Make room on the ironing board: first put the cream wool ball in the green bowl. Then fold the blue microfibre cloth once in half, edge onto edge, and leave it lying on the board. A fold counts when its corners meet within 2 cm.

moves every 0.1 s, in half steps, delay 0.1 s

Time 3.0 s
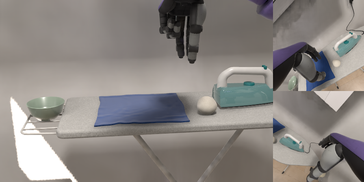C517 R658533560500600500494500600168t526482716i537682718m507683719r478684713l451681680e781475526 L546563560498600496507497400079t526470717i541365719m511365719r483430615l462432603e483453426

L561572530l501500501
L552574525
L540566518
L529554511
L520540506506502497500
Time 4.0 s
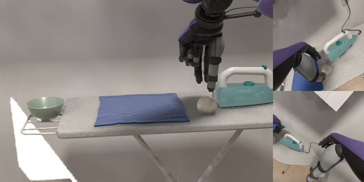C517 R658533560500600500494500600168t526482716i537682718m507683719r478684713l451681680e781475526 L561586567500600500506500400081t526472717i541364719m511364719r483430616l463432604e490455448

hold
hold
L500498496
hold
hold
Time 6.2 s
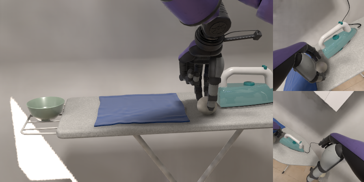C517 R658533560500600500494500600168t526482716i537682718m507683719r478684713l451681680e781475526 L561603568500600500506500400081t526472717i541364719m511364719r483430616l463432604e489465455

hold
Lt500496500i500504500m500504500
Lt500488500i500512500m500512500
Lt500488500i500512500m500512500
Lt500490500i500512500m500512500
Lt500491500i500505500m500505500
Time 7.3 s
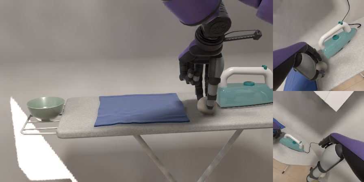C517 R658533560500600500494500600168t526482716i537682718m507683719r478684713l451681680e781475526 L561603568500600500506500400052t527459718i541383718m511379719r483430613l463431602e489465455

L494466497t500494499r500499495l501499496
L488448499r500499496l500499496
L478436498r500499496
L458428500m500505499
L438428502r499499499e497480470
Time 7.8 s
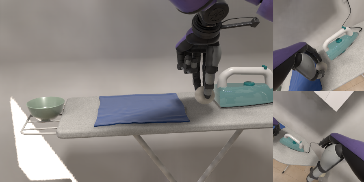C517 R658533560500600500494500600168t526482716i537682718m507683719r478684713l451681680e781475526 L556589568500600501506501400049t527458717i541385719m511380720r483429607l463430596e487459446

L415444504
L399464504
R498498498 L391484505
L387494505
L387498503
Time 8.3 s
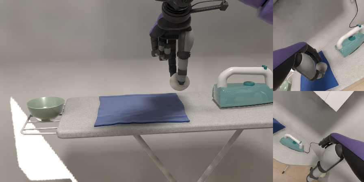C517 R658533560500600500494500600168t526482716i537682718m507683719r478684713l451681680e781475526 L530581570501600500505500400048t527458717i541385719m511381720r482428607l462430596e478464430

L387496503
L387496503
L389496505
L389498505
L389496503
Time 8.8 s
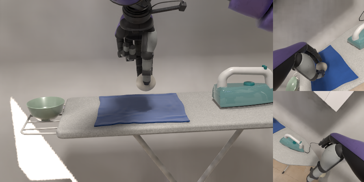C517 R658533560500600500494500600168t526482716i537682718m507683719r478684713l451681680e781475526 L501581572501600500505500400048t527457717i541385719m511381720r482428607l462430596e471475420

L389496501
L389496503
L389496503
L391498503
L391496503
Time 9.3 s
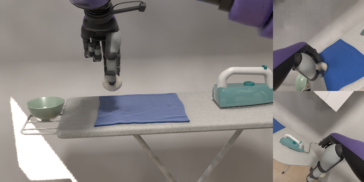C517 R658533560500600500494500600168t526482716i537682718m507683719r478684713l451681680e781475526 L471581574502600499505499400047t527457717i541385719m511381719r482428607l462430596e468485418

L391496501t499495500i500501500m500504499r500499499
L391496501
L393498504t499495499i500501500
L393498506t499494499i500502500m500505499
L395502506502496504500m500506499
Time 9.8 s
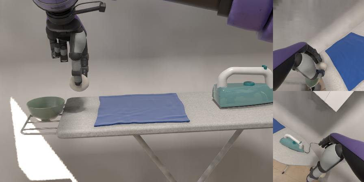C517 R658533560500600500494500600168t526482716i537682718m507683719r478684713l451681680e781475526 L441581576502600499504499400046t527456718i541386719m511381720r483428606l462430596e468490424

L399508504
L407518503e520512580
L423526503e522508579
L441532502l501500499e521514572
L462528500r500500499
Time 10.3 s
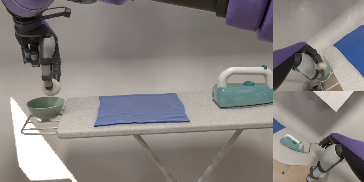C517 R657533560500600500494500600168t526482716i537682718m507683719r478684713l451681680e781475526 L418587578503600499505499400044t527456718i541387719m511382720r483428606l462430596e471493438

L478524498r500499498l501500498
L492512499t500494499i500501500m500506498
Lr499499498l500499498
Lr499499498
Lr500499498l500499498
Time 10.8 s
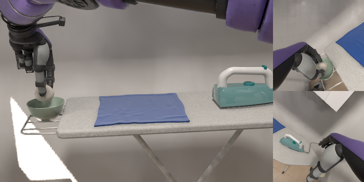C517 R658533560500600500494500600168t526482716i537682718m507683719r478684713l451681680e781475526 L414591578501600500506500400043t527455718i541388719m511383720r482427603l462429594e471495440

Lt499495499m500505499l501500499
Lt499496499
L503504494i500499500m500504499r500500501l501501501
L503522494t500497500r500501503l501501502
L501538494r500501504l501501503
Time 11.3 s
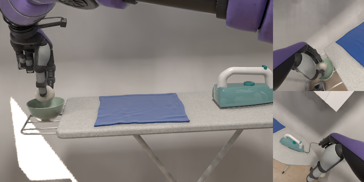C517 R658533560500600500494500600168t526482716i537682718m507683719r478684713l451681680e781475526 L415593578500600500506500400044t527456718i541388719m511383720r483427604l462429594e471496440

L499546494502500500500l501501503
L500538496t499497499m500503499r499501503l501501503
L503524494t499498499i500499500r499501503
L505508494r500501503l501500502
L503500494l501500502
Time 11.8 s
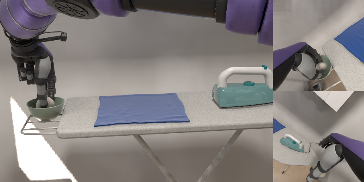C517 R658533560500600500494500600168t526482716i537682718m507683719r478684713l451681680e781475526 L415603578501600500506500400045t527456718i541387719m511384720r482429609l463431598e471500441

Lt500494499i500501500m500504499
Lt500492499i500502500r500499497l500499498
Lr500499495l501499496
Lt500494499m500505498l501499496
Lt500496499r499499496l500499496
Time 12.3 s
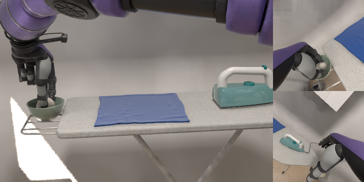C517 R658533560500600500494500600168t526482716i537682718m507683719r478684713l451681680e781475526 L415603578500600500506500400042t527455718i541388719m511383720r483428606l463430596e471500441

L503494494t500497499i500499500r499499498l500499499
Lt499498500m500504499r499500501l500500501
L500492496r500501503l501501503
Lr500501504l501502503
Lt500497499r500500503l501501503
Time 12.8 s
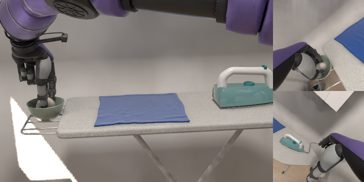C517 R658533560500600500494500600168t526482716i537682718m507683719r478684713l451681680e781475526 L415602579500600500506500400044t527456718i541387719m511384720r483429607l462430597e471500441

Lt500498499m500502499r500500502
L503496494t500499500m500501500r500500499l500499499
Lt500501500i500499500m500499500r500500498
Lt500502500i500497500m500498500
Lt500503500i500496500m500496500
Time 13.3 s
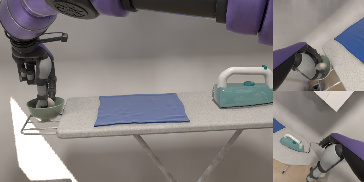C517 R658533560500600500494500600168t526482716i537682718m507683719r478684713l451681680e781475526 L415603579500600500506500400046t527458718i541386719m512383720r483428607l462430597e471500441

Lt500507500i500490500m500491500r500501502l501501502
Lt500505500i500490500m500492499r500500504l501502504
Lt500502500r500502505l501502505
Lr500500504l501500503
Li500499500r500500504l501500503
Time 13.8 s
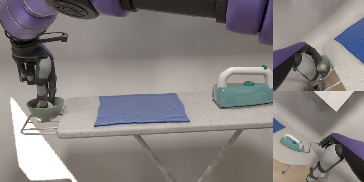C517 R658533560500600500494500600168t526482716i537682718m507683719r478684713l451681680e781475526 L415603579500600500506500400062t527463718i541375719m512374719r483430612l462432602e471500441

Lr500500503
hold
Lr500500501l500500501
hold
hold
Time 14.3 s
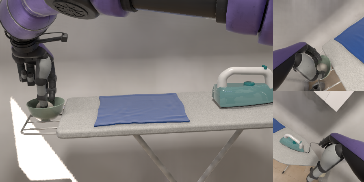C517 R658533560500600500494500600168t526482716i537682718m507683719r478684713l451681680e781475526 L415603579500600500506500400062t527463718i541374719m512374719r483430615l462432604e471500441

hold
L503480494t500491500i500507500m499508500l501500500
L503464494t500487500i500511500m499512500
L510446501i500511500m500511500
L521436508500498500500t500494498i500502499m500503499r500500499l500500499
L542440526498494502500t500498500i500502500m500502500r500500501l501500500
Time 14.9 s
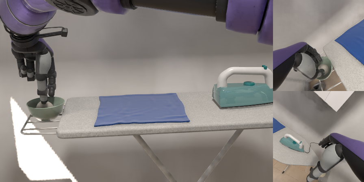C517 R658533560500600500494500600168t526482716i537682718m507683719r478684713l451681680e780475526 L416595580500600501506501400038t527450718i541386719m511386719r483430615l463432604e471496439

L560450542498490502500t500495499i500502500m500503499r500500499l500500499
L575470556498486500500t501486497i499508499m500508498r500500495l501499496e543452579
L580486562498484500500t499501500i500501500m500500501r499500500l500500501e550456587
L582494562498486502500r500500502l500500502e553464592
L584496562500486502500
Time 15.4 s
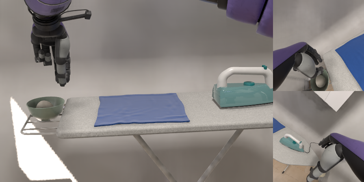C517 R658533560500600500494500600168t526482716i537682718m507683719r478684713l451681680e781475526 L433587594501600500519500402028t527444716i541389719m511389719r483430614l463432603e478482449

L584496562502484502500t500503501m500499500r500500501
L587498561502484504500
L583504560502486502500
L577512556502488502500
L564520546502490502500e571502595
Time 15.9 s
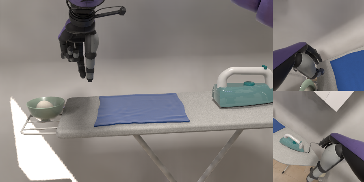C517 R658533560500600500494500600168t526482716i537682718m507683719r478684713l451681680e781475526 L455588611501600500534499406036t526449718i541387719m511387719r483430616l462431604e493471467

L551524535502490502500e564512587
L538520524502492502500
L525518512502496502500
L514510505e515536536
Le505538527
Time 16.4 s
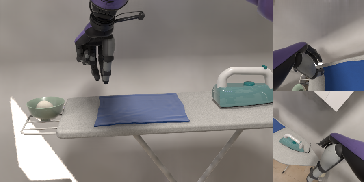C517 R658533560500600500494500600168t526482716i537682718m507683719r478684713l451681680e781475526 L465594619500600499541500409036t526449718i541387719m511387719r483430616l462431604e502468477

L502496496502500500500
hold
hold
L500512498
L500528498
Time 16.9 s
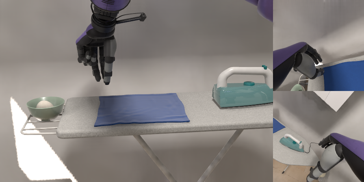C517 R658533560500600500494500600168t526482716i537682718m507683719r478684713l451681680e781475526 L466594620500600500541500409036t526449718i541387719m511387719r483430616l462431604e502469477

L500548496
L500556496
L502552496
L502542496
L502528496
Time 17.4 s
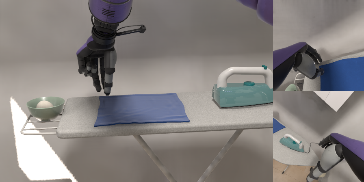C517 R658533560500600500494500600168t526482716i537682718m507683719r478684713l451681680e781475526 L466608620500600499540499409036t526449718i541387719m511387719r483430616l462431604e502476480

L500516496
L500506496
hold
hold
hold
Lt500495500i500502501m500504500
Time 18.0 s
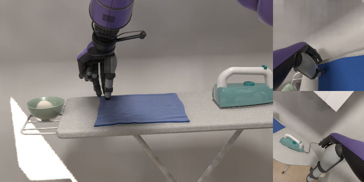C517 R658533560500600500494500600168t526482716i537682718m507683719r478684713l451681680e781475526 L466610620500600500541500409036t526450718i541387719m511387719r483430616l462431604e502477481

Lt500494500i500503501m500505500
Lt500499500i500505500m500505500
Li500506500m500505500
Li500506500m500505500
Li500506500m500505500
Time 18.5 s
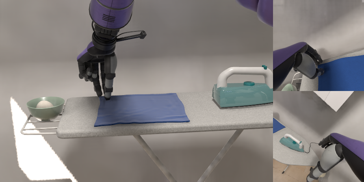C517 R658533560500600500494500600168t526482716i537682718m507683719r478684713l451681680e781475526 L466610620500600500541499409028t526449718i541395720m511395719r483430616l462431604e502477481

Li500506500m500505500
Li500506500m500505500
Li500506500m500505500
Li500507500m500505500
Li500507500m500506500
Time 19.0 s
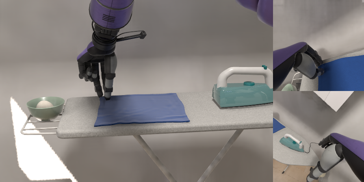C517 R658533560500600500494500600168t526482716i537682718m507683719r478684713l451681680e781475526 L466610620500600500541500409019t526449718i542404720m511403720r483430616l462431604e502477481

Li500507500m500506500
Li500506499m500506500
Lm500506500
Lt501490498i499505498m500503498r500500499l501500499
Lt502479495i498508497m499506495r500499495l501500496
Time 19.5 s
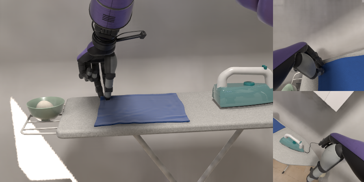C517 R658533560500600500494500600168t526482716i537682718m507683719r478684713l451681680e781475526 L466610620500600500541499409009t526448718i541413719m511412719r483430615l462431604e502477481

Lt503469492i496512496m499510494r500500495l501499495
Lt503472492i497510496m499510495r500500495l501499496
Lr500499495l501499496
Lt503476492i497509496m499510496r500499495l501499496
Lt503476492r500499495l501499496
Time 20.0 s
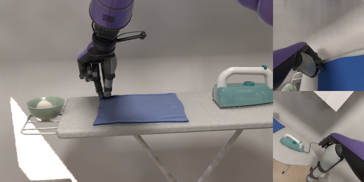C517 R658533560500600500494500600168t526482716i537682718m507683719r478684713l451681680e781475526 L466611620500600500541500409000t526437716i540418717m510415717r483429607l463430597e502477481

Lt503475492r500499495l500499496
Lm499510495r499499495l500499496
L500502496m499511495r499499495l500499496
L501494494500504500500r499498496l500499497
L501482492500508500500t503475491l500499498
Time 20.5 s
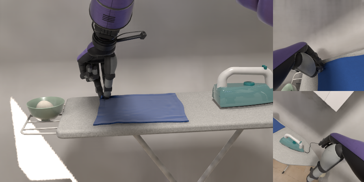C517 R658533560500600500494500600168t526482716i537682718m507683719r478684713l451681680e781475526 L466610619500600500540500408000t526436716i539418718m510415718r482428599l462428590e501477480

L499466486502510500500r500497498
L500452478502510500500
L503442470500514500500e480508480
L504438462498516500500
L503438450498520498500
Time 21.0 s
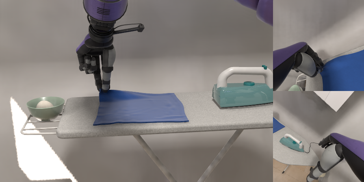C517 R658533560500600500494500600168t526482716i537682718m507683719r478684713l451681680e781475526 L466599614499600501528501404000t527436716i539418718m510415718r483425598l461427589e494471469

L502440438498520498500
L499448430498520496500
L501458424496522496500
L500472418494522495500
L498484413492520495500e462542452
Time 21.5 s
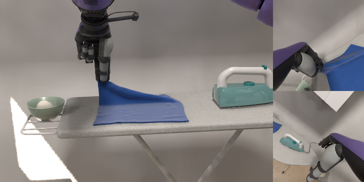C517 R658533560500600500494500600168t526482716i537682718m507683719r478684713l451681680e781475526 L467587596498600503509503400000t527435716i539418718m510416718r483425598l461427589e479471443

L497494411492520495500e466546456
L499504411492522497500e468552459
L496516413492522497500e471556465
L494528415492520495500t502476492e476556474
L496540419492520495500e480560480
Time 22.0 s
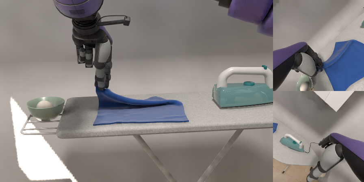C517 R658533560500600500494500600168t526482716i537682718m507683719r478684713l451681680e781475526 L467590575498600504489503401000t527435716i539418718m510415718r483425598l461427589e468485419

L496546421492520497500e485554488
L495548427492520497500e490546497
L494544433492518497500e494538503
L494538439492514497500
L497532447494512497500
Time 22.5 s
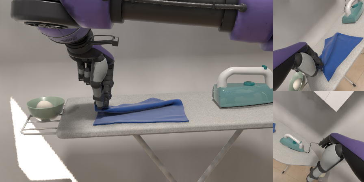C517 R657533560500600500494500600168t526482716i537682718m507683719r478684713l451681680e781475526 L467603559499600502472502404000t528434716i539417718m510415718r483425598l461427589e463506406

L498524458494510497500
L497516466494508497500
L498506476
hold
hold
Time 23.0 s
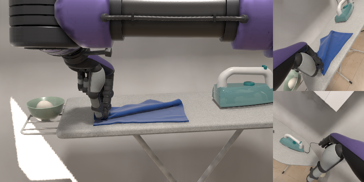C517 R658533560500600500494500600168t526482716i537682718m507683719r478684713l451681680e781475526 L467608554500600501466501406000t528434716i539417718m510415718r483425598l461427589e462511403

hold
hold
hold
L499496490
L499498490
hold
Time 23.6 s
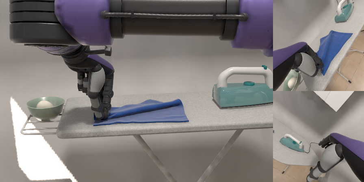C517 R658533560500600500494500600168t526482716i537682718m507683719r478684713l451681680e781475526 L467608554500600500466500406000t528434716i539417718m510415718r483425598l461427589e462510404

hold
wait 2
Lt501480493i499506497m500507495r499500501l500500501
Lt500494497i502490502m501493498r499501503l502502506
Lt499510501i504476503m501477502r500503509l502504512
Lt498517502i501481500m501476501r500504515l501503508
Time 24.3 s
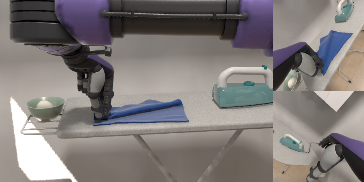C517 R658533560500600500494500600168t526482716i537682718m507683719r478684713l451681680e781475526 L467608554500600500466500406000t528432715i541412719m510410717r482426601l462429593e462511404

Lt498519503i500478500m500479502
Lt499508501i499481499m500491500r500501507l500500503
Li499483500m500497500
Li499489500m500501500l501500503
L501488490i500495501l501500502
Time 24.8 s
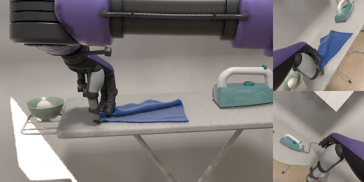C517 R658533560500600500494500600168t526482716i537682718m507683719r478684713l451681680e781475526 L467608554500600500466500406039t526450717i541382718m511386719r483430615l462431602e462511404

L501474492i500499501l501501502
L505458494500498500500i501501501
L510444499500496500500i501505501
L523440514500488500500i501507500
L539442536498476502500i500506500
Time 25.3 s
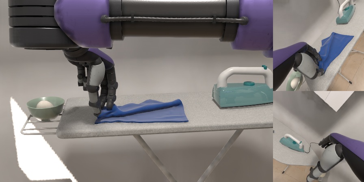C517 R658533560500600500494500600168t526482716i537682718m507683719r478684713l451681680e781475526 L469600556501600501469501405039t526450717i541382720m511387719r483430615l463432604e462510403

L551456551498468502500e527352591
L559472558500468502500
L557486556504470502500
L555494556506470503500e544414603
L555500554506470503500e548432605
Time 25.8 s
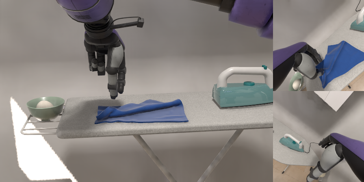C517 R658533560500600500494500600168t526482716i537682718m507683719r478684713l451681680e781475526 L482592571500600497498497400036t526450717i541387719m511387719r483430615l463432604e471478423

L559504556508472503500
L560502560508472503500e561444616
L562500560506470501500e555474614
L560502562506468501500e561482618
L558504560506470503500
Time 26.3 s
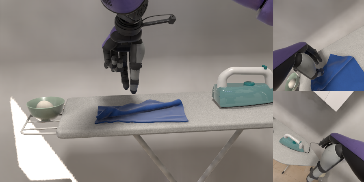C517 R658533560500600500494500600168t526482716i537682718m507683719r478684713l451681680e781475526 L497593588501600498528498404036t526450717i541387719m511387719r483430615l463432604e484465447

L555502554506474503500
L546500543506480503500
L531500531506486503500
L520502518504490500500
L509502507
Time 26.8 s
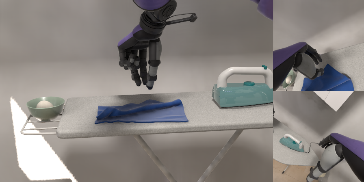C517 R658533560500600500494500600168t526481716i537682718m507683719r478684713l451681680e781475526 L508594601499600499548500412036t526450717i541387719m511387719r483430615l463432604e496460463

hold
L500496496
hold
hold
L500512498
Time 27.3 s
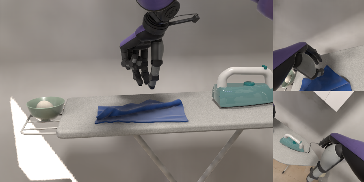C517 R658533560500600500494500600168t526482716i537682718m507683719r478684713l451681680e781475526 L509595601500600500548500413036t526450717i541387719m511387719r483430615l463432604e496460463

L500528498
L500546496
L500554498
L500552496
L500542496
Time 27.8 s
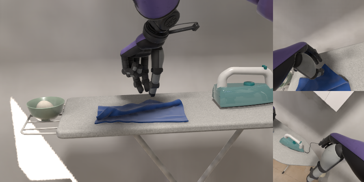C517 R658533560500600500494500600168t526482716i537682718m507683719r478684713l451681680e781475526 L509605602500600499548500412036t526450717i541387719m511387719r483430615l463432604e497466468

L500528496
L500518496
hold
L498508496500500500500
Lt502500500
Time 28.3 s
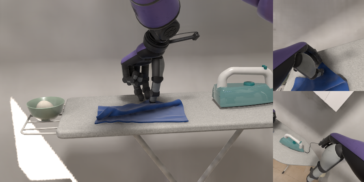C517 R658533560500600500494500600168t526482716i537682718m507683719r478684713l451681680e781475526 L510610602500600500548500412036t525449717i541387719m511387719r483430615l463432604e497468470

Lt502500501
Lt501497500i500504500m500503500
Lt501496500i500505500m500504500
Lt501495500i500505500m500504500
Lt501500500i500505500m500504500
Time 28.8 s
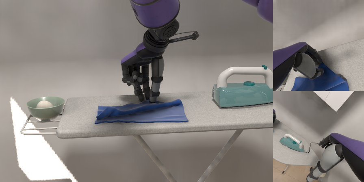C517 R658533560500600500494500600168t526482716i537682718m507683719r478684713l451681680e781475526 L510610601500600499548499412031t525448717i541391719m511390719r483430615l463432604e497468470

Li500505500m500504500
Li500505500m500504500
Li500505500m500504500
Li500505500m500504500
Li500505500m500504500
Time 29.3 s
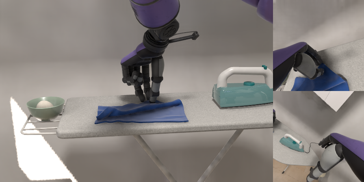C517 R658533560500600500494500600168t526482716i537682718m507683719r478684713l451681680e781475526 L510610602500600499548499412025t525449717i541399720m511397719r483430615l463432604e497468470

Li500505500m500504500
Li500506500m500504500
Li500506500m500505500
Li500506499m500505500
L498508496i500506499m500505500
